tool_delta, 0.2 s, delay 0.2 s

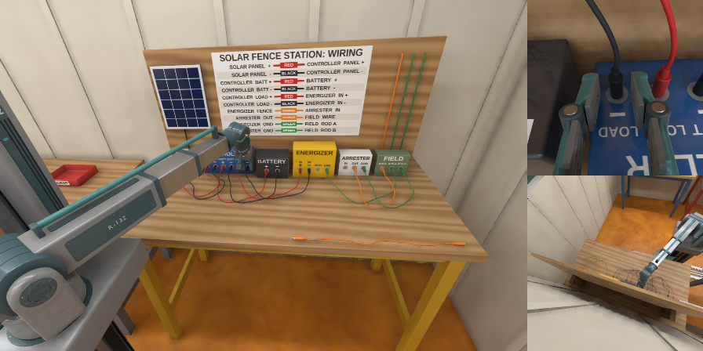R -112 613 1031, 4 93 38, -99 0 11, 28. Base. Camera 673, -3 54 84, 100 5 0

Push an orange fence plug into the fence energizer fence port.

R511499480499500496500 B500500500
